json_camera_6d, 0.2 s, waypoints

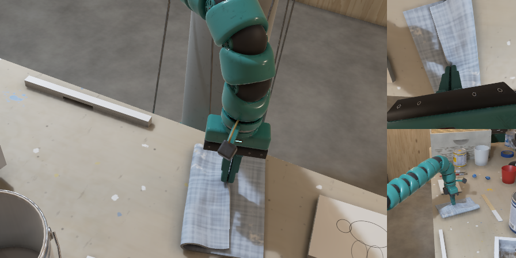R 66 86 897, -11 76 64, -99 -15 1, 2. Camera 745, 8 -69 -72
{"arm": {"position": [0.066, 0.086, 0.897], "rotation": [-0.105, 0.632, -0.768, -0.988, -0.154, 0.008], "gripper": 0.002}}

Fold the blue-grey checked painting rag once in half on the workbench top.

{"arm": {"position": [0.100, 0.093, 0.900], "rotation": [-0.114, 0.627, -0.771, -0.993, -0.099, 0.066], "gripper": 0.000}}
